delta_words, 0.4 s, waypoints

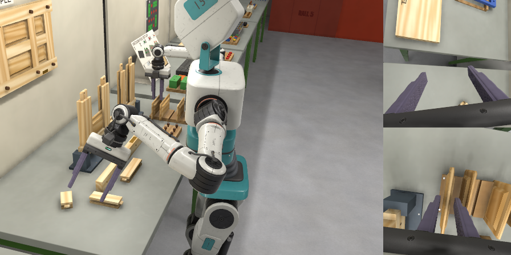R -137 835 2026, 1 100 0, 97 0 -24, 30. L -271 724 992, -41 87 -25, -91 -42 4, 92. Base. Camera 939, 3 45 89, 100 -6 0

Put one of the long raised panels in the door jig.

R up 1 close 30 L right 0 tipaway 0 B500500500
